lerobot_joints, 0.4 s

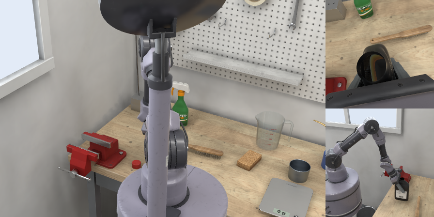R joints 54 48 122 -150 30 -18, 269 -442 112, 8 -55 -83, -99 -14 0, 57. Torso joints 330. Camera -468 996 1228, 39 -77 -51, -88 -47 3
{"j1.pos": 53.7, "j2.pos": 48.0, "j3.pos": 122.1, "j4.pos": -149.6, "j5.pos": 29.6, "j6.pos": -18.3, "grip.pos": 52, "t1.pos": 330.0}

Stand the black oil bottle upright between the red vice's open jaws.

{"j1.pos": 53.7, "j2.pos": 45.7, "j3.pos": 123.3, "j4.pos": -148.0, "j5.pos": 28.6, "j6.pos": -19.6, "grip.pos": 43, "t1.pos": 330.0}
